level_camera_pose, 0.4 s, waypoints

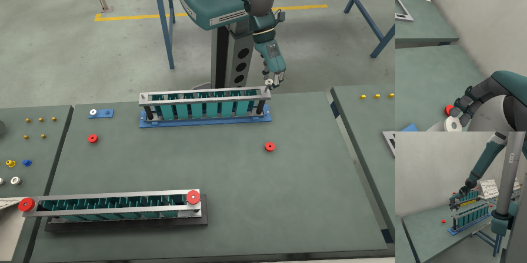R 212 576 523, 2 100 2, 38 1 -93, 18, tips 15 29 124, 25 62 126, 6 62 126. Base. Camera 773, -4 86 50, 100 4 0
R553644381502600502538501407018t500500500i500500500m500500500 B500500500

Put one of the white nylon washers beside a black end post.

R553649381503600502537501407004t501507498i499496499m500498499
